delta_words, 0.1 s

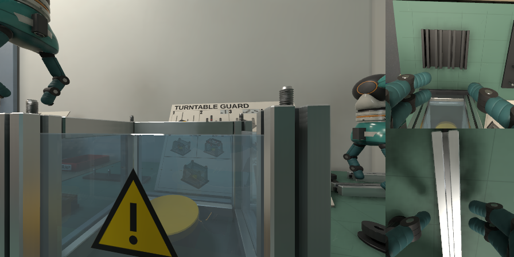R 476 130 337, 0 100 0, -7 0 -100, 46, tips 0 -32 145, 12 31 146, -12 31 146. L -302 -63 232, 0 100 -1, 19 1 98, 43, tips 0 31 145, 12 -30 146, -12 -30 146. Base. Head -17 0. Camera 173, 0 0 100, 100 0 0

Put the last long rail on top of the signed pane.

R down 4 away 1 tipaway 0t500500500i500500500m500501500 L right 0 open 1t500501500i500501500m500501500 B500500500 E501500
